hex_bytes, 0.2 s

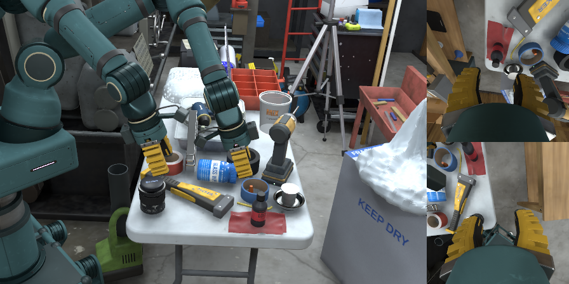R -92 526 805, 34 94 0, -1 0 -100, 54. L 103 589 897, 34 94 -3, 2 3 100, 55. Camera 772, 2 51 86, 100 -4 0

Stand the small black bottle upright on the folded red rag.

done
